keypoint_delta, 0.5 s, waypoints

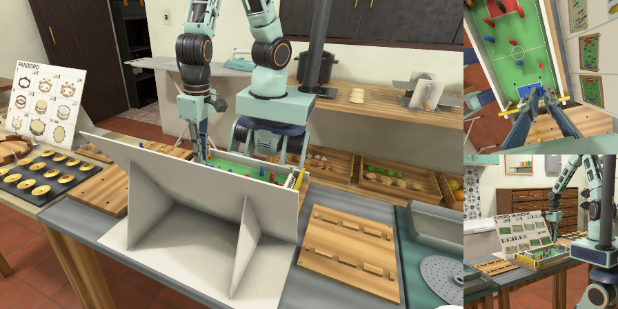R -85 368 625, 0 100 0, -43 0 -90, 13. Base. Camera 1296, 1 50 86, 100 -1 0

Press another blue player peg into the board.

R515543493495501487506500510 B500500500
